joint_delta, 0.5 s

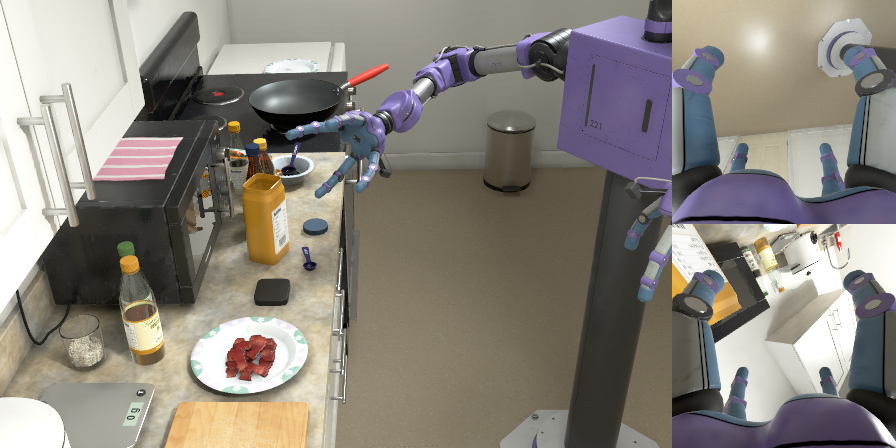R joints -8 72 125 13 -28 52, 665 -367 269, 97 20 -12, 4 35 94, 195, tips 0 -110 179, 110 0 179, 0 109 179, -109 0 179. L joints -1 137 118 156 -81 133, 444 406 289, 0 0 -100, 0 -100 0, 195, tips 0 110 179, 110 0 179, 0 -110 179, -110 0 179. Camera 1510 968 1036, -47 -72 -51, -82 56 -4

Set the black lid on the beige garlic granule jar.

R554419511652381367480t500512500i488500500m500488500r512500500
